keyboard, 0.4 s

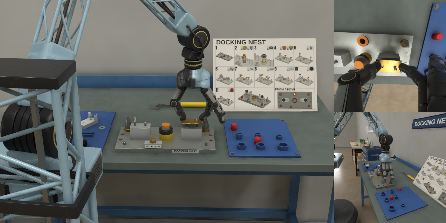R 81 656 1471, 0 100 0, 100 0 -5, 44, tips 0 -35 176, 30 105 172, 0 32 178, -30 100 175. Base. Camera 750, 0 40 92, 100 1 0

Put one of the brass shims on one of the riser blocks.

> f9 x15
